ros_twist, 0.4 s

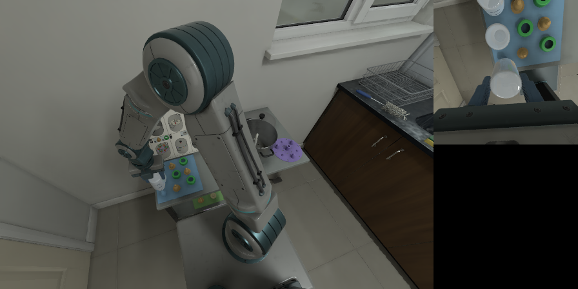R 356 270 172, 0 0 -100, -7 -100 0, 51. Base. Head -18 52. Camera -5 128 781, 58 -19 -79, -31 -95 0

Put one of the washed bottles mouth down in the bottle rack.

twist: {linear: {x: 0.059, y: -0.176, z: 0.063}, angular: {x: 0.00, y: 0.00, z: 0.02}}
gripper: {position: 0.039}
cmd_vel: {linear: {x: 0.000, y: 0.000}, angular: {z: 0.000}}
head: {pan: 0.00, tilt: 0.00}
